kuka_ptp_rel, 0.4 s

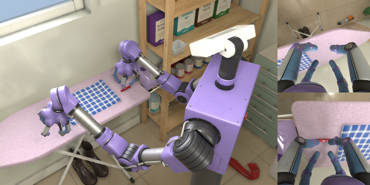R joints 28 7 96 75 -157 50, 630 -308 60, 15 -1 -99, 94 31 14, 48, tips 0 -33 179, 34 0 179, 0 34 179, -34 0 179. L joints 39 -6 91 43 -134 -37, 735 221 157, 41 2 -91, -6 100 0, 64, tips 0 42 179, 42 0 179, 0 -42 179, -43 0 179. Camera -71 834 1255, 34 -64 -69, -89 -45 -2

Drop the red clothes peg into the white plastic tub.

R: PTP_REL {A1 1.98, A2 -0.69, A3 -8.34, A4 -0.31, A5 -0.45, A6 -0.87}
R: GRIP(29.5)
R: SET_thumb({thumb_x 0.0, thumb_y 10.4, thumb_z -4.0})
R: SET_index({index_x -15.4, index_y 0.0, index_z -6.7})
R: SET_middle({middle_x 0.0, middle_y -15.7, middle_z -6.7})
R: SET_ring({ring_x 14.4, ring_y 0.0, ring_z -5.7})
L: GRIP(64.5)
